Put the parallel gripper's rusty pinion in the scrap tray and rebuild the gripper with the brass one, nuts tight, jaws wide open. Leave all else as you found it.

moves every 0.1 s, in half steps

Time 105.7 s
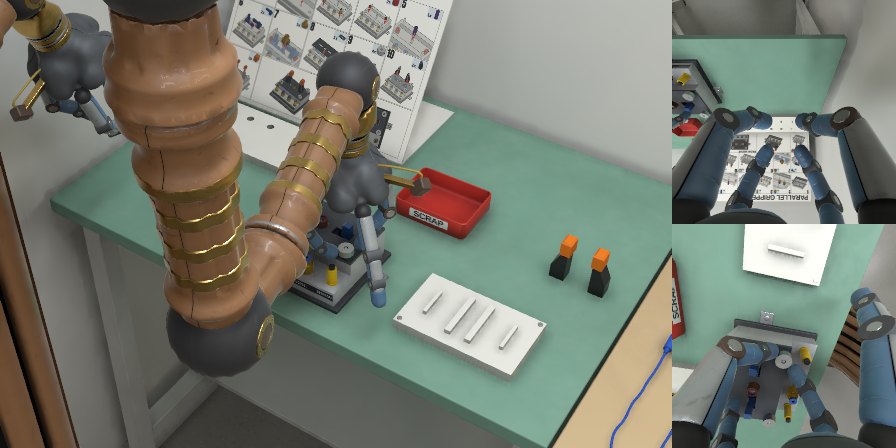C541 R504755528500600499407499463026t500476678i619500676m500522678r385500677e470694431 L417720570526588538406533488050t500535679i535500679m500465679r466500679e346678455

Ri515500491m500503501r484500492
Ri520500487m500503501r479500488
Rr481500488
R498498498500516500500i513500490r486500489
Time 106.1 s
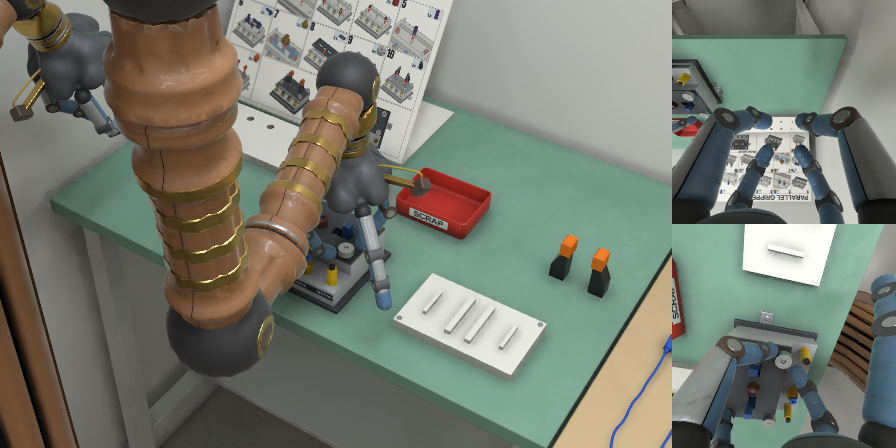C541 R504755528500600499407499464031t500475678i637500664m500525679r363500665e470694431 L417720570526588538406533488050t500535679i535500679m500465679r466500679e346679455

R498498498500538500500i509500493r490500492
R500500500500562500500i507500495r493500494
R500500498500584500500
R500500498500594500500i501500499
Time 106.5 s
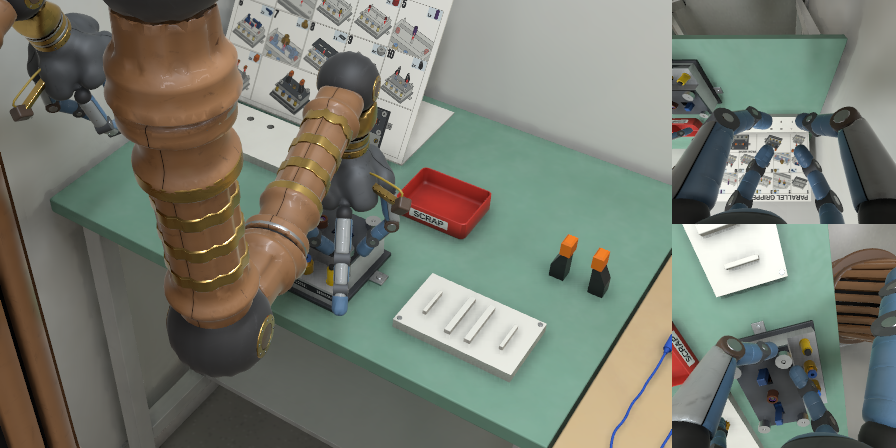C541 R504755528499600499401500517031t500475678i645500658m500525679r355500658e470694431 L417720570526588538406533488050t500535679i535500679m500465679r466500679e346679455

R498500498500594500500
R498500498500594500500i502500498
R500500498500594500500
R500500498500578500500
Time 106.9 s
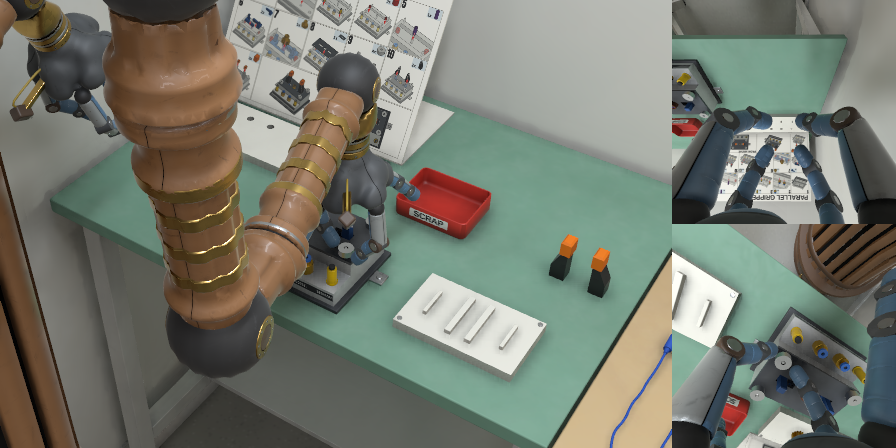C541 R504756528499600500431500572031t500475678i643500660m500525679r355500658e470694431 L417720570526588538406533488050t500535679i535500679m500465679r466500679e346679455

R500500498500556500500
R500498498500532500500
hold
hold
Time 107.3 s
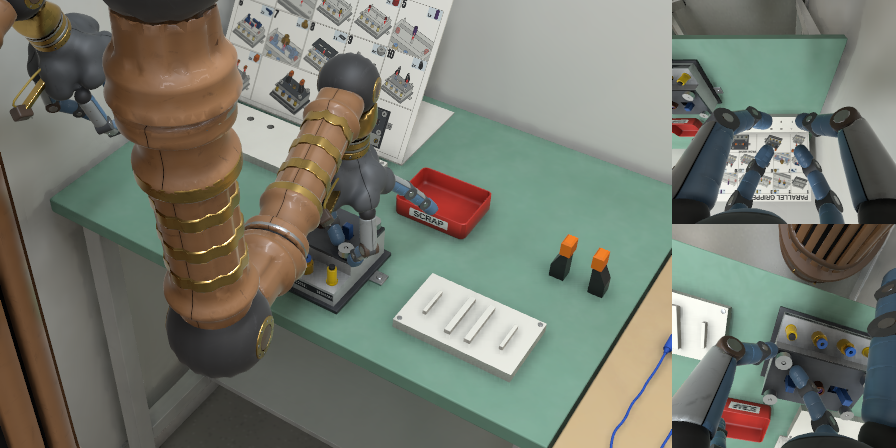C541 R505756528499600500453500588031t500475678i644500660m500525679r355500658e470694431 L417720570526588538406533488050t500535679i535500679m500465679r466500679e346679455

R500500500500500500500
hold
R498498498t500501500i502500498m500499500
Rt500504500m500495500
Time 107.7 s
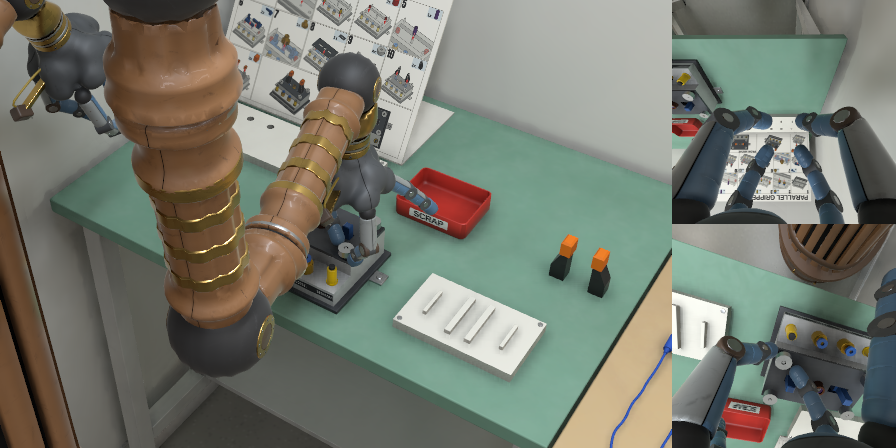C541 R505756528499600500453500589030t500475678i643500660m500525679r355500658e470694431 L417720570526588538406533488050t500535679i535500679m500465679r466500679e346679455

hold
Rt500504500m500495500
Rt500504500m500496500
Rt500503499m500495498r501500501
Rt500506497i499500500m500490495r505500505
